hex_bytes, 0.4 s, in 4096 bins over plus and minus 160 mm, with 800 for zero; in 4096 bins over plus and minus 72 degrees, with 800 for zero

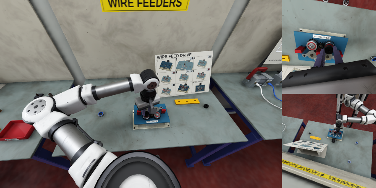R 30 485 321, 0 100 0, -91 0 -42, 26. Base. Head -4 47. Camera 597, 0 73 69, 100 0 0

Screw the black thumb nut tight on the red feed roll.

8007FF8007FC807DB6D7C800800800800800
